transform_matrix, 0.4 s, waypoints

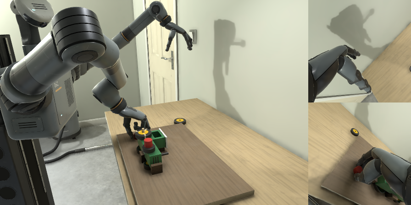R 390 -32 35, -1 0 -100, 98 21 -1, 20, tips 16 28 123, 25 67 125, 6 64 124, -14 42 57. L 626 324 330, 0 0 -100, -100 0 0, 96, tips 17 13 122, 29 -106 123, 6 -107 125, -18 -107 121. Camera 427 -826 428, 5 95 -32, 100 -7 -5
right matrix: -0.207 0.978 -0.005 0.390 0.978 0.207 -0.003 -0.032 -0.002 -0.006 -1.000 0.035; gripper: 0.020; thumb: 0.016 0.028 0.123; index: 0.025 0.067 0.125; middle: 0.006 0.064 0.124; ring: -0.014 0.042 0.057
left matrix: 0.000 -1.000 -0.002 0.626 -1.000 0.000 0.004 0.324 -0.004 0.002 -1.000 0.330; gripper: 0.096; thumb: 0.017 0.013 0.122; index: 0.029 -0.106 0.123; middle: 0.006 -0.107 0.125; ring: -0.018 -0.107 0.121

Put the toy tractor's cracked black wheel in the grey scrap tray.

right matrix: -0.200 0.980 -0.004 0.390 0.980 0.200 -0.002 -0.033 -0.002 -0.004 -1.000 0.082; gripper: 0.051; thumb: 0.017 0.011 0.124; index: 0.027 0.083 0.125; middle: 0.006 0.082 0.125; ring: -0.013 0.041 0.062
left matrix: -0.001 -1.000 -0.002 0.626 -1.000 0.001 0.004 0.324 -0.004 0.002 -1.000 0.330
